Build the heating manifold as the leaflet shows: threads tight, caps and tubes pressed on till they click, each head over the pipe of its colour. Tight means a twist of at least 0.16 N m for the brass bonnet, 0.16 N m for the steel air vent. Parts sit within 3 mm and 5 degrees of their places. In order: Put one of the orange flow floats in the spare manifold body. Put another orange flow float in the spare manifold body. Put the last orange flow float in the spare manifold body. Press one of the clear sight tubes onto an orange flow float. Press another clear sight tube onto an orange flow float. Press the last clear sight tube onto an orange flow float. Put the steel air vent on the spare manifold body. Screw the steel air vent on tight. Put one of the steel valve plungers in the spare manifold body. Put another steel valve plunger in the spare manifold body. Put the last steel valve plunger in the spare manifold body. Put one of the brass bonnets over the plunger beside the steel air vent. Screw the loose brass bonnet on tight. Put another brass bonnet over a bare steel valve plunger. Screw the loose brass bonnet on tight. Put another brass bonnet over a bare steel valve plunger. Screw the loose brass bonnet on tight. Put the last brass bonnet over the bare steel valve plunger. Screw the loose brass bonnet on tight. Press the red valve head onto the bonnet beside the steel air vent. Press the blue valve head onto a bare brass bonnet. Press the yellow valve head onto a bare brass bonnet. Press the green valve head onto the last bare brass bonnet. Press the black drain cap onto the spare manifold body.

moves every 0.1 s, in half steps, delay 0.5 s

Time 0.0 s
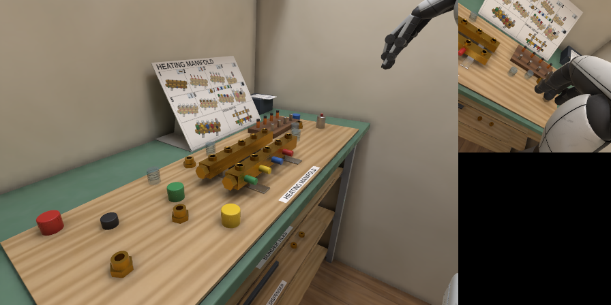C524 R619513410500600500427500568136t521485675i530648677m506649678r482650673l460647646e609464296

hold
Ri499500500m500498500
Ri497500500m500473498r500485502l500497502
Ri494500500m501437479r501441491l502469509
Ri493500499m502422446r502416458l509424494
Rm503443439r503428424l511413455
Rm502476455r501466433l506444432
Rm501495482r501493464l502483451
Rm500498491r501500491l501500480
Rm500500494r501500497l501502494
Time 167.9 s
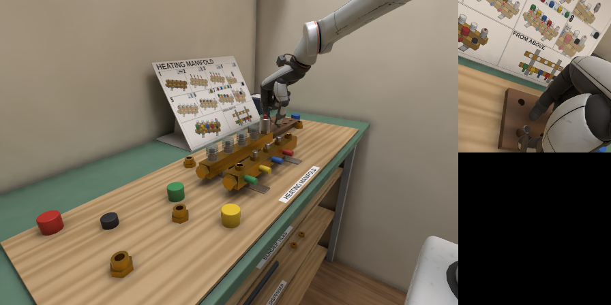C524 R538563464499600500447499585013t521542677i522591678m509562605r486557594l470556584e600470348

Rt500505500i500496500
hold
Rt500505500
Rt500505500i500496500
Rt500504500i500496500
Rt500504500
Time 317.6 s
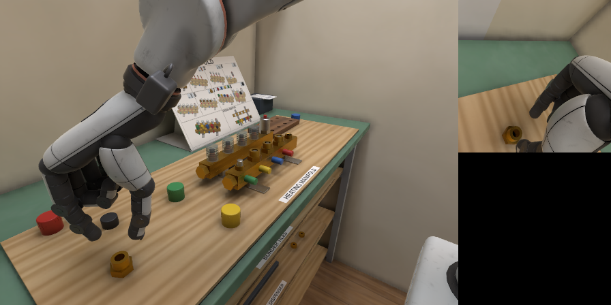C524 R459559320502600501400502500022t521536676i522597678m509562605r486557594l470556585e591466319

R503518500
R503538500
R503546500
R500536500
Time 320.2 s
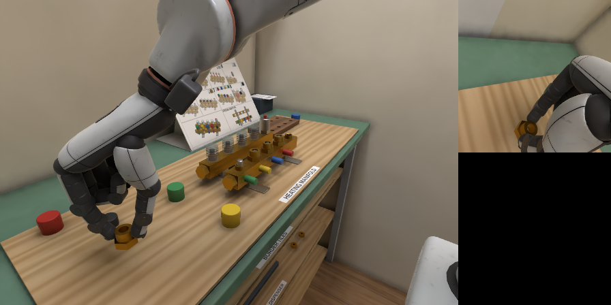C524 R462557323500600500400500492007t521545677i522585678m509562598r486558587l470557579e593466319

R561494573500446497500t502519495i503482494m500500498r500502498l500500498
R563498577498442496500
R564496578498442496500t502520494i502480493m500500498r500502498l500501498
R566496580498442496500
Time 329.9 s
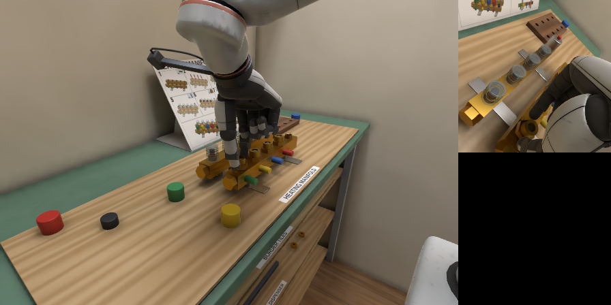C524 R506556374502600499531500595017t521540676i522594678m509561605r486558590l470554582e594466321

R501496501500450506500
R503496500499454504500
R504498501500454503500
R501498501500456503500
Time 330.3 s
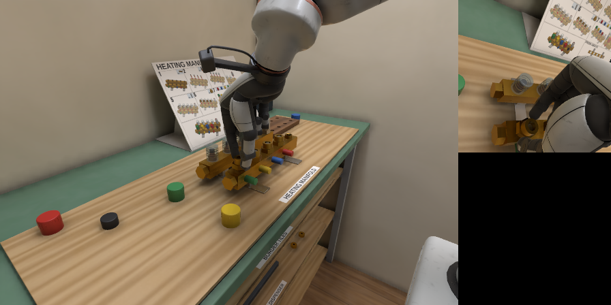C524 R506556373502600499459502591017t521540676i521594678m509562605r486557594l469555584e616464317

R501498501499460504500
R501498501497460503500
R501498501499458501500
R501498501499460501500
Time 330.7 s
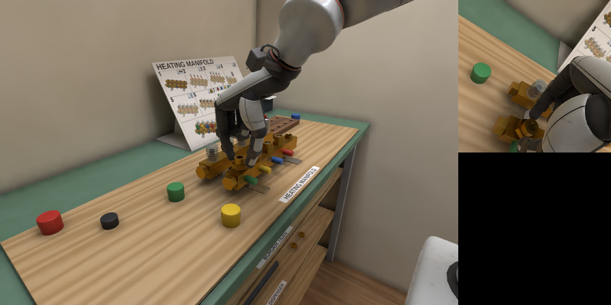C524 R506555373501600500427501568017t521540676i521594678m509562605r486557594l470556585e623464313

R501498501499458501500
R501498501499454501500
R500498503499452501500
R500498503499452501500
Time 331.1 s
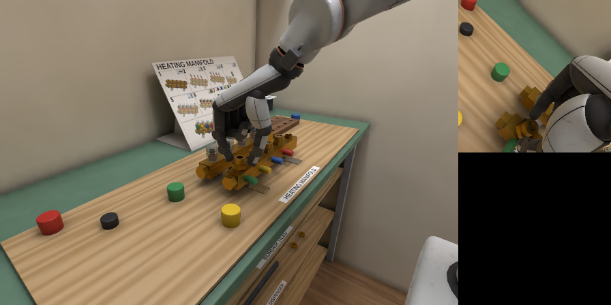C524 R506555373501600500409501542017t521540676i521594678m509562605r486557594l470556585e623464312

R501498501497448500500
R500498500497438500500
R500500500497430500500
R501500501497424500500
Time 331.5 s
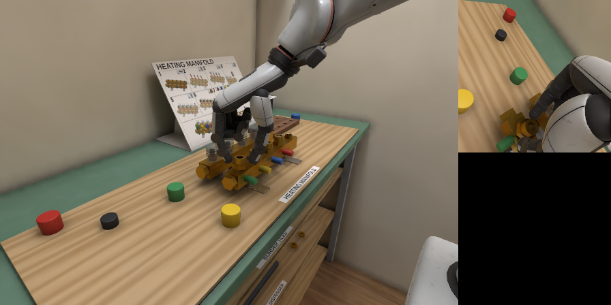C524 R506555373501600501400500509017t521540676i521594678m509562605r486557594l470556585e618464314

R501500501497416497500
R501500501497410497500
R500500503497420497500
R499498501497438497500t500502500i500497500
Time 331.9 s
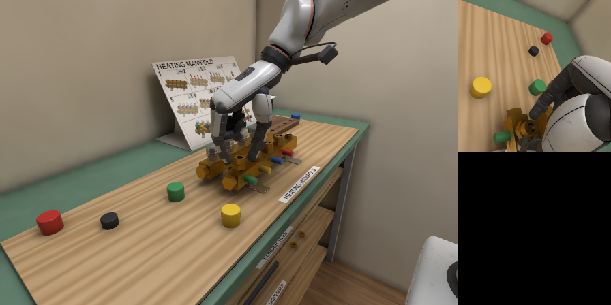C524 R506555373500600501406500466017t521540676i521594678m509562605r486557594l470556585e610464320

R500500500497462497500t500507500i500492500
R501500499498482496500t500511500i501488500
R503498500498492496500t500504500i500494500
R503500500t501504499i501495498m500500499r500500499l500500499
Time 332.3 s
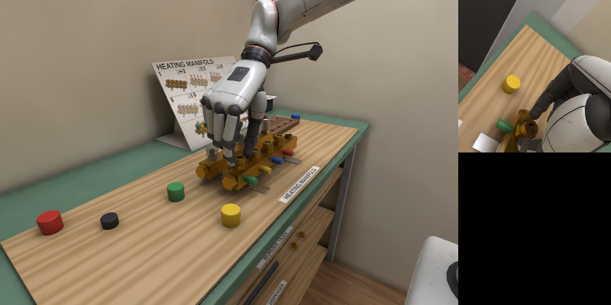C524 R506555374498600501444500417017t521540676i522594678m509562605r486557594l470556585e596467333

R503500500500522500500t502511496i502488495m500500495r500500496l500500496
R503500500500552500500t502518494i503481493l501500496
R504498498500574500500i503482494m500500495r500500496l501501496
R503498500501590501500t503519494i503482494m500500496r500500496l501501496
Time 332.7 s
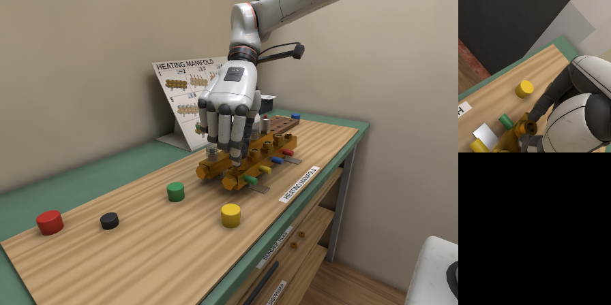C524 R506555374499600500467500406008t521546677i522587679m509562605r486557594l470556585e588470340

R504498498502590504500m500500496r500500496
R504498498502584504500m500500496r500501496l500501497
R504498498503578503500m500500496r500501496l500501497
R504498498503568503500m500500496r499501496l500501497
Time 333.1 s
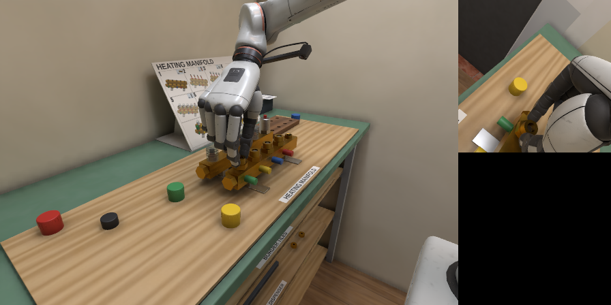C524 R505556374501600500445500417006t521547676i522586678m509562601r486557590l470556581e591469338

R504498498503558503500m500500496r499501496l500501497
R504498498503552503500m500500496l500501497
R503498500503548500500
R503498500503548500500m500501497r500502498
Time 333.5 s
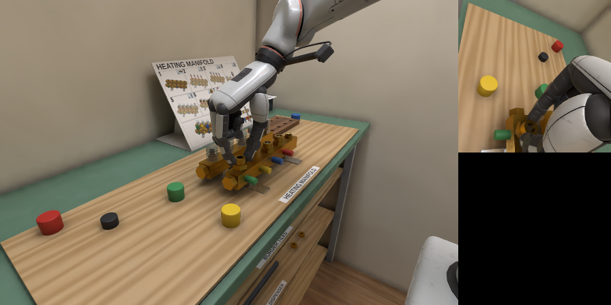C524 R505556374501600499406501467006t520547676i522586678m509563596r486557585l470557577e606464324

R504498498503546500500
R503498497503542500500
R501498499503540500500t503517495r499502499
R503498497501540501500
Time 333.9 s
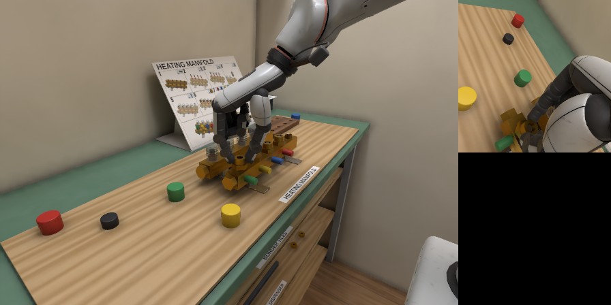C524 R506556374500600499400500510006t520547676i522586678m510563591r486558581l469559573e616464315

R503498497500542500500
R501500499501542499500
R501500499501544499500
R501498499501546499500
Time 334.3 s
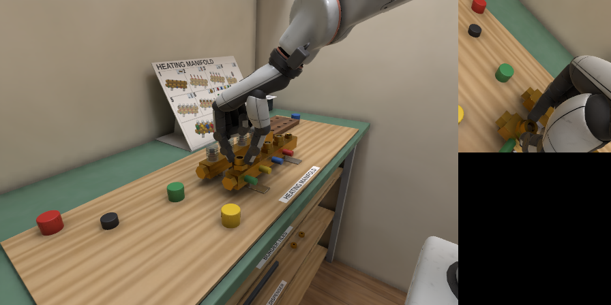C524 R506556374500600499409500542006t521548676i522586678m510564589r486560580l469559572e622464312

R501498499501546499500
R501500499501550499500
R501500499501568499500
R500500500500584497500
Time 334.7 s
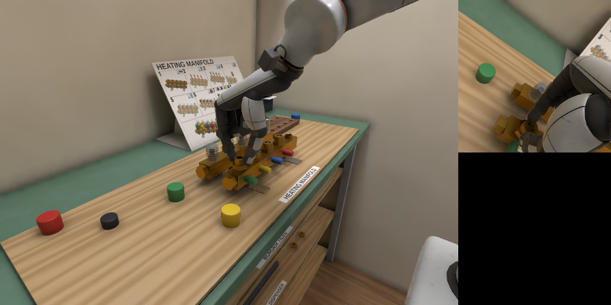C524 R506556374500600500427500568006t521548676i522587678m510564589r485561579l469559572e624464312

R500500500500592497500
R500500500500598497500
R500500500500602497500
R500500500500606497500
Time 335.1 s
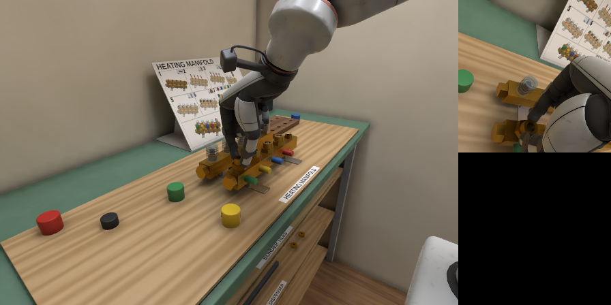C524 R506556374499600500458500591006t522548676i522587678m510564589r485561579l469559572e621464315

R500498500500608497500
R501498501497610497500
R501498501497610497500
R501498501499610499500
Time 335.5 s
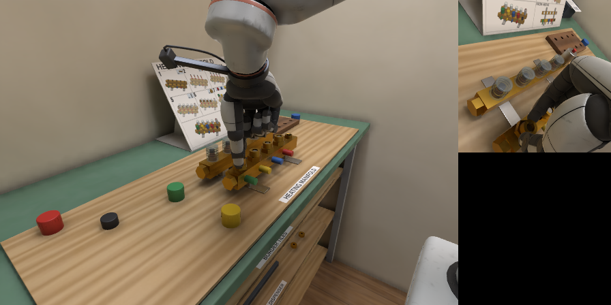C524 R506556374499600500528500596006t522547676i522586678m510564589r485561579l469559572e603464320

R503500500497610500500
R503500500497610500500
R501500501497598500500
R501500501497578500500
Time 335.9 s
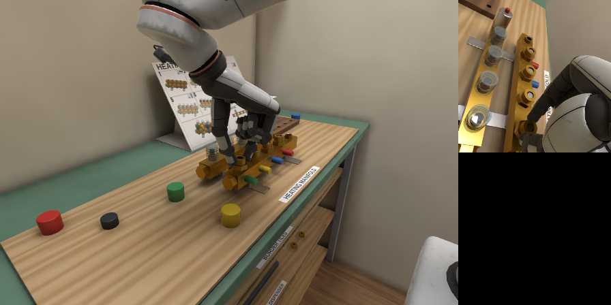C524 R506556373499600501589500545007t521547676i522586678m510564589r485561579l469559572e579471326

R504498501497548500500
R504498501499522501500
hold
hold
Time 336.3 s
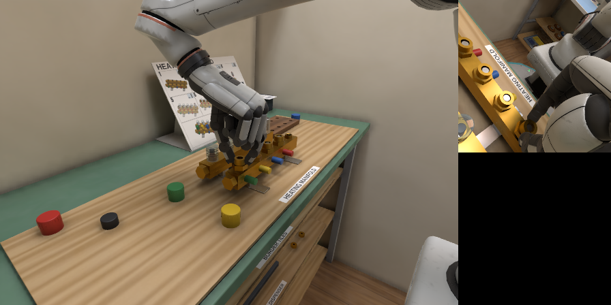C524 R506556373501600501594500466006t522547676i522586678m510564589r485561579l469559572e567479337

Rt504519494
hold
R503498500499502501500t502509498i501491498
R503498500500508500500t499500500i500499500
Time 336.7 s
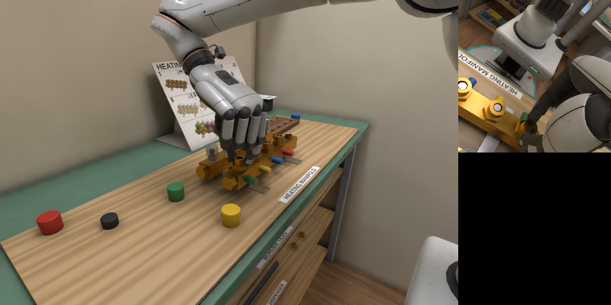C524 R506556373501600500579500439007t521547676i522586678m510564589r485561579l469559572e566481342

R503498500500508500500t500499500i500501500
R503500500500500500500t500499500i500502500
R503500500500480500500t501498500
R503500500500456500500t501498500i500502500
R501498499500430500500t500496500i499504500
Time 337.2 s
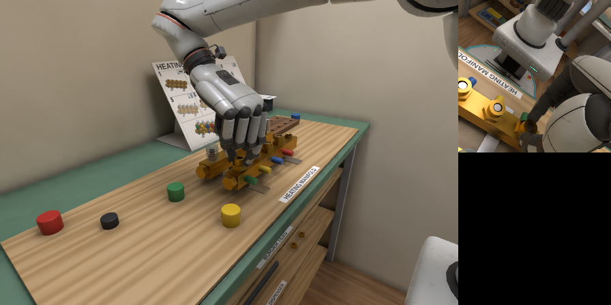C524 R505556373500600500579500439007t522547676i522586678m510564589r485561579l469559572e567481342

R501498499500406500500
R501496499500396500500m500500503r500499502l501498503
R503496500503390500500t500499500m500498510r500497509l501496504
R503496500503390500500t500499500i500501500m499499507r500499507l501498508
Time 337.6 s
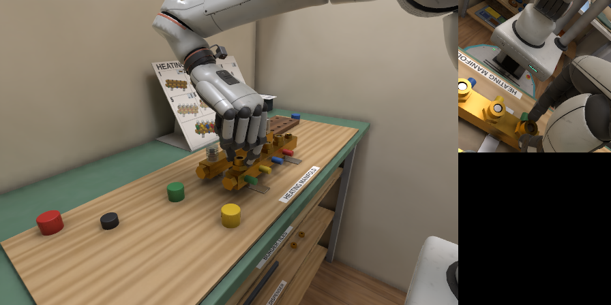C524 R506556374500600500581500441010t521544676i522588678m510564589r485561579l469559572e567481342

R503496500503392500500m499497507r500499504l500499504
R500496500501390501500m499498506r500500503l501500503
R501496499501390501500r500500503l501500502
R503494497503392503500m500500503r500500503
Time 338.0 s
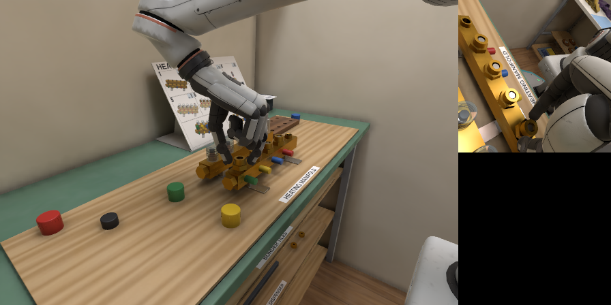C524 R506556373500600499600500501016t521541676i521592678m510564589r485560580l469559573e569477334

R503494497502392504500m500501503r500500503l500500502
R503494500500398503500r500500503l500500503
R503496500500406503500
R504496498500410506500m500502502r500499502l501500502
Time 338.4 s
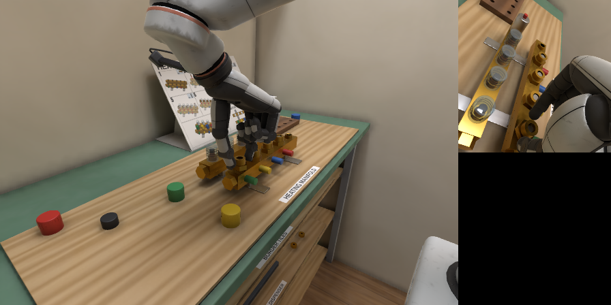C524 R506556374501600499566500575016t521540676i522594678m509560599r486558587l469556579e585468324

R504496498500428506500
R503494500500444506500r500499501
R500496500499454504500
R501496501499454504500
